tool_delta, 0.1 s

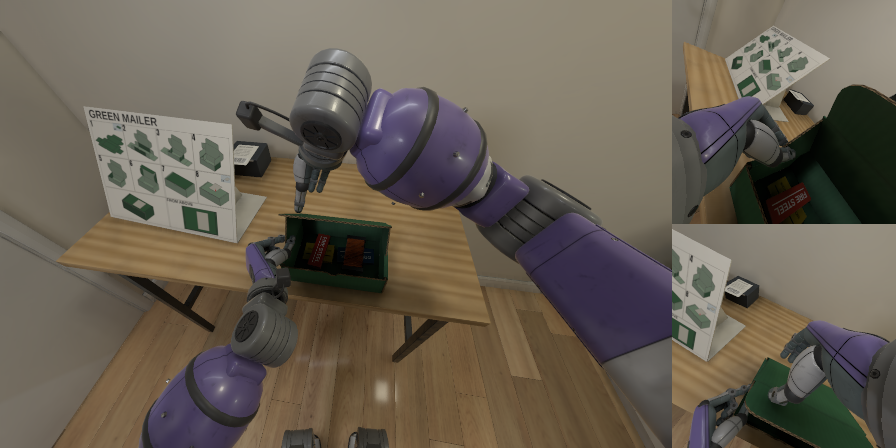R -62 290 317, -28 96 -10, 10 13 99, 53, tips 15 13 124, 21 81 125, 4 81 125, -12 83 122. L -111 406 297, 41 38 83, 90 0 -45, 0, tips 18 -37 125, 17 -50 125, 6 -45 63, -10 -43 55. Base. Head 0 50. Camera 1309, 0 76 64, 100 0 0

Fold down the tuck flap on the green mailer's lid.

R500498504500500501503t500498500i500501500m500501500r500500500 L499499500500500500500t499485495i501511496m500500500r500500500 B500500500
